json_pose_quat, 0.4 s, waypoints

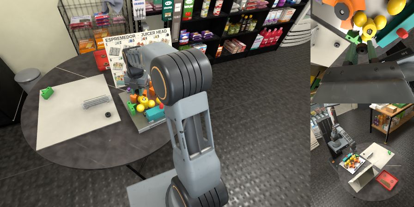R 533 40 159, -1 0 -100, -54 -84 0, 27. Base. Head -20 49. Camera 14 140 665, 62 -23 -75, -34 -94 0
{"arm": {"position": [0.533, 0.040, 0.159], "rotation": [0.001, 0.959, -0.282, -0.003], "gripper": 0.027}, "base": [0.000, 0.000, 0.000], "head": [-0.350, 0.850]}

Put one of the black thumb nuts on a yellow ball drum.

{"arm": {"position": [0.530, 0.013, 0.147], "rotation": [0.000, 0.986, -0.168, -0.001], "gripper": 0.000}}
